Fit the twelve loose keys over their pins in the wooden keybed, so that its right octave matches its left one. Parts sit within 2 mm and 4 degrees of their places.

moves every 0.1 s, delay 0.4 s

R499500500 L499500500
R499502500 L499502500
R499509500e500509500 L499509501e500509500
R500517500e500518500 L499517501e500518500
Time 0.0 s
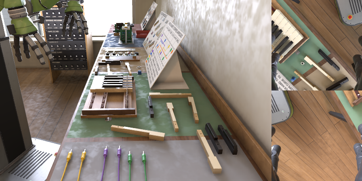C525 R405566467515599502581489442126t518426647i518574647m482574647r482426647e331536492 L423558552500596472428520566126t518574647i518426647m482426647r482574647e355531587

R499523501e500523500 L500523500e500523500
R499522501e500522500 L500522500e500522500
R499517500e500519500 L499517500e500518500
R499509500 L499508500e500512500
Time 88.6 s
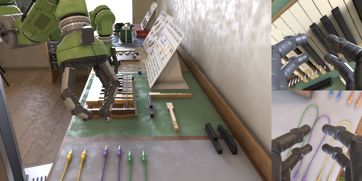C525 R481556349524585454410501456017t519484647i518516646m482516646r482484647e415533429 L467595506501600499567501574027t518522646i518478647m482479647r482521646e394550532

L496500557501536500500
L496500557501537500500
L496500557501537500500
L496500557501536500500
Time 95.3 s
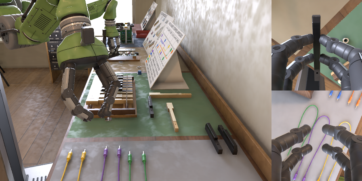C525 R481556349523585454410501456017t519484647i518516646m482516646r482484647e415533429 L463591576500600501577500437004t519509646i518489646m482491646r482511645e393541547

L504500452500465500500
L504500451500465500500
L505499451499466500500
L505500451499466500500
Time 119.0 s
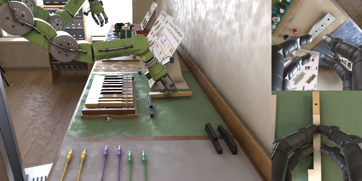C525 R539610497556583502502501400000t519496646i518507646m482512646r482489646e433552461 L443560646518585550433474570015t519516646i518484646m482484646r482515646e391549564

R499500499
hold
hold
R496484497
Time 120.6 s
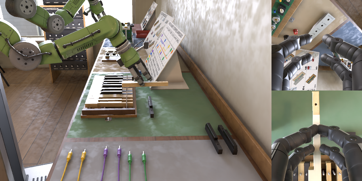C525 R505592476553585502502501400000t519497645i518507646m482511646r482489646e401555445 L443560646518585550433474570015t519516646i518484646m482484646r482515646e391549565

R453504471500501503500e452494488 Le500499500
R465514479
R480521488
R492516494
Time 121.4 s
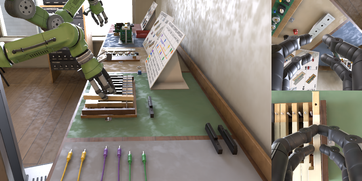C525 R474599458549587502501501400000t519497645i518507646m482511646r482489646e369552435 L443560646518585550433474570015t519516646i518484646m482484646r482515646e391549564

R499504498500499500500
R499506498
R499506499
R499504500
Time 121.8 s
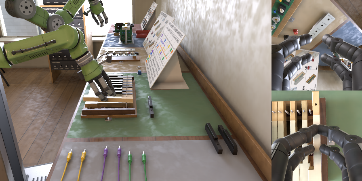C525 R474599458548587501501501400000t519497645i518507646m482511646r482489646e369552435 L443560646518585550433474570015t519516646i518484646m482484646r482515646e391549564

R499502501
R499502501
R498503499
R499504498
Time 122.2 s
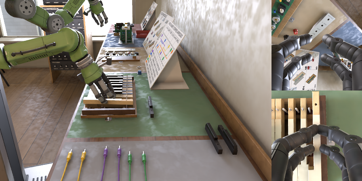C525 R474602458548588502502501400000t519497645i518507646m482511646r482489646e369552435 L443560646518585550433474570015t519516646i518484646m482484646r482515646e391549564

R500505499
R500505500500501499500
R499504500500501498500
R499502500
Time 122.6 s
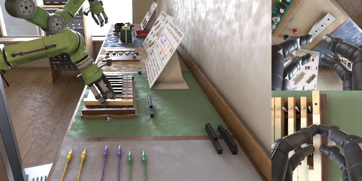C525 R474603458548587502502501400000t519497645i518507646m482511646r482489646e368552435 L443560646518585550433474570015t519516646i518484646m482484646r482515646e391549564

hold
hold
Ri500461470r500540472
Rt499519487i500470480m500468481r500532481
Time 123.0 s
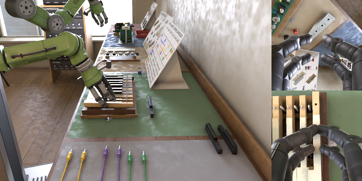C525 R474605458550587501501501400000t519497645i518507646m482511646r482489646e368553434 L443560646518585550433474570015t519516646i518484646m482484646r482515646e391549564

Rt499501497i500491494m500488495r500512495
Rt500488501i500508500m500503500r500496500
Rt500488501i500510501m500506501r500494501
Rr500494501
Rt500496501
Rm500501500r500499500
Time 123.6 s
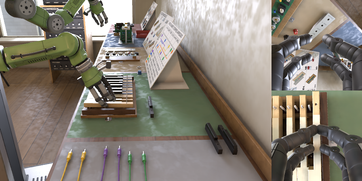C525 R474605458550587501501501400000t518493645i518507645m482512646r482488646e368553434 L443560646518585550433474570015t519516646i518484646m482484646r482515646e391549564

hold
Rr500501500
hold
hold
R500486499501501500500t500495500i500506500m500505500r500495500
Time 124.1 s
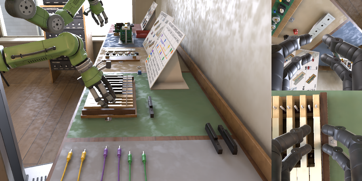C525 R474605458550587501501501400016t518484647i518516646m482517647r482483647e368553434 L443560646518585550433474570015t519516646i518484646m482484646r482515646e391549564

R504473500501504501500
R515472502502514506500e533510508 Le500499500
R526480504504525509500
R534489506504532510500
R536497507502535510500
R534499508500536508500
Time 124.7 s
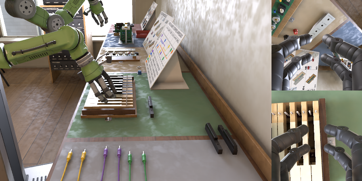C525 R476597458547588499493502400026t518479647i518521646m482521647r482479647e373554436 L443560646518585550433474570015t519516646i518484646m482484646r482515646e391549564

R532498509498535505500
R530497509497535503500
R530498509495535501500
R531498509493535499500
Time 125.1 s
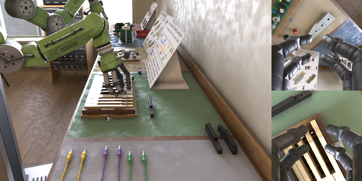C525 R490595460531594483447502415027t518479647i518522646m482522647r482478647e401556445 L443560646518585550433474570015t519516646i518484646m482484646r482515646e391549564

R531498510492534497500
R530501510490533494500
R527505510489531493500
R519513508492522494500
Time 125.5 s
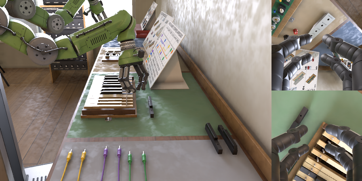C525 R502595464515592464412496453027t518479647i518522646m482522647r482478647e424551456 L443560646518585550433474570015t519516646i518484646m482484646r482515646e390549564

R510519504496511496500
R503516501
R499506499500500499500
hold
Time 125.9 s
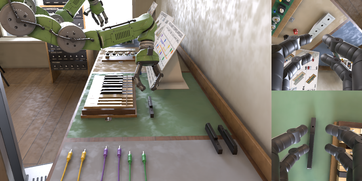C525 R513597468502585448400499494027t518479647i518522646m482522647r482478647e443544467 L443560646518585550433474570015t519516646i518484646m482484646r482515646e390549564

R499500499
hold
R500502499
R500509499
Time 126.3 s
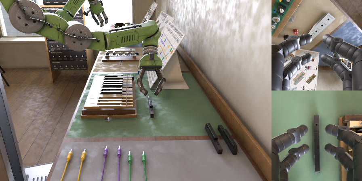C525 R514601468502584446400501498027t518479647i518522646m482522647r482478647e444545468 L443560646518585550433474570015t519516646i518484646m482484646r482515646e390549564

R500516500
R499519500
R499518499
R499514499501500499500
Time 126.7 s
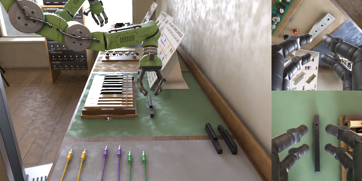C525 R514602468502584446400501497027t518479647i518522646m482522647r482478647e444545468 L443560646518585550433474570015t519516646i518484646m482484646r482515646e390549564

R499509499
hold
hold
hold
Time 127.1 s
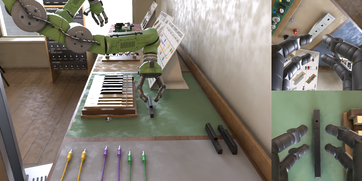C525 R514610468502584446400501498027t518479647i518522646m482522647r482478647e445547468 L443560646518585550433474570015t519516646i518484646m482484646r482515646e390549564

Rt500506500i500496500m500495500r500506500
hold
Rt500506500i500496500m500495500r500506500
Rt500506500i500496500m500495500r500506500
Rt500505500i500496500m500495500r500506500
